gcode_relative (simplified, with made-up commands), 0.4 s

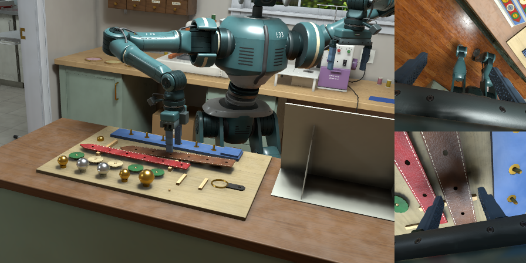R 360 -365 59, 3 4 -100, -85 53 0, 61. L 364 204 322, 0 0 -100, 0 -100 0, 110. Base. Camera 1588 -613 581, -90 24 -35, 23 97 6

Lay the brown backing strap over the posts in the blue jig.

T1 G91 G1 X7.7 Y3.2 Z-8.5 A0.2 B0.1 C0.0 S60.8
